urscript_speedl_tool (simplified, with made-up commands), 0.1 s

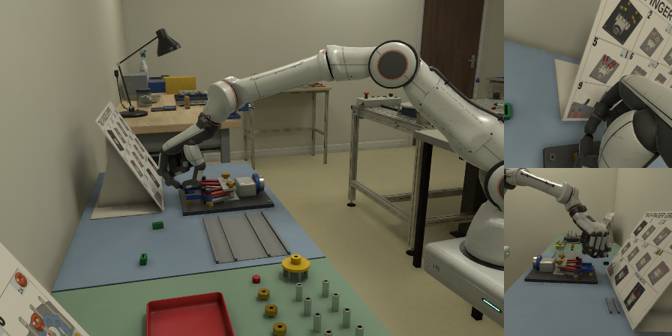R -202 385 1146, -1 100 -3, -93 0 36, 0, tips 25 52 154, 26 80 157, 9 64 89, -14 60 80, -31 60 72. Base. Camera 1264, -1 28 96, 100 2 0

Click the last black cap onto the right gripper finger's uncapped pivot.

speedl(in_tool([-0.245, 0.001, -0.025, -0.06, 0.02, 0.06]), a=5)
rq_move(255)
set_thumb([0.000, 0.000, 0.000])
set_index([0.000, 0.000, 0.000])
set_middle([0.000, 0.000, 0.000])
set_ring([0.000, 0.000, 0.000])
set_little([0.000, 0.000, 0.000])
set_base([0.000, 0.000, 0.00])
